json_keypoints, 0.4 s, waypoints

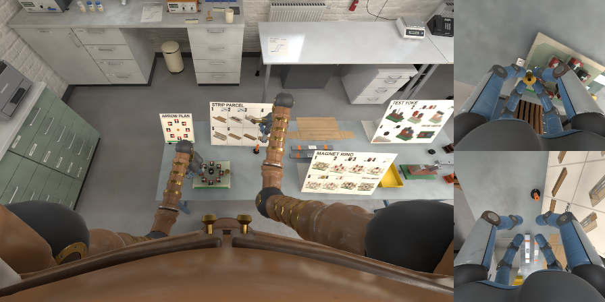R 626 -237 236, 0 0 -100, 71 -71 0, 46, tips 0 -32 179, 32 0 179, 0 33 179, -32 0 179. L 487 194 79, -1 0 -100, 94 -35 -1, 25, tips 0 22 179, 23 0 179, -1 -22 179, -22 0 178. Base. Head 0 63. Camera 99 0 1106, 45 0 -89, 0 -100 0
{"right": {"points": [626.5, -237.6, 356.0, 603.2, -213.9, 236.2, 649.6, -260.3, 235.9], "thumb": [0.0, -32.5, 178.5], "index": [32.3, -0.2, 179.0], "middle": [0.2, 32.7, 178.6], "ring": [-32.5, 0.0, 179.3]}, "left": {"points": [488.0, 194.3, 198.8, 508.1, 185.9, 78.7, 466.2, 201.7, 78.9], "thumb": [0.0, 22.5, 178.6], "index": [22.7, -0.2, 179.0], "middle": [-0.5, -21.9, 179.1], "ring": [-21.9, 0.2, 178.2]}, "base": [0.0, 0.0, 0.000], "head": [-0.001, 1.100]}

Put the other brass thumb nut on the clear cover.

{"right": {"points": [626.5, -237.7, 356.0, 603.3, -214.0, 236.2, 649.6, -260.3, 235.9], "index": [32.2, -0.2, 179.0], "middle": [0.2, 32.4, 177.9], "ring": [-32.4, 0.0, 179.3]}, "left": {"points": [487.9, 194.8, 194.4, 501.2, 189.0, 74.3, 473.1, 199.6, 74.5], "thumb": [0.0, 14.3, 174.8], "index": [11.6, 0.4, 173.9], "middle": [0.2, -9.8, 173.4], "ring": [-11.1, 0.8, 173.0]}, "base": [0.0, -0.1, -0.001]}
